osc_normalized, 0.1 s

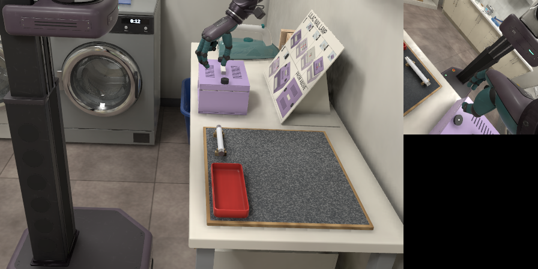R 451 21 191, 0 0 -100, -95 -32 0, 40, tips 15 19 125, 23 74 125, 6 74 125, -10 40 66, -22 39 60. Base. Camera 369 -1260 685, 4 86 -50, 100 -1 5

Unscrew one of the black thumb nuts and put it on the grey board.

[0.053, 0.056, -0.028, -0.010, -0.005, -0.111, 0.17, 0.000, 0.000, 0.000, 0.000, 0.000, 0.000, 0.000, 0.000, 0.000, 0.000, 0.000, 0.000, 0.000, 0.000, 0.000, 0.000, 0.000, 0.000]
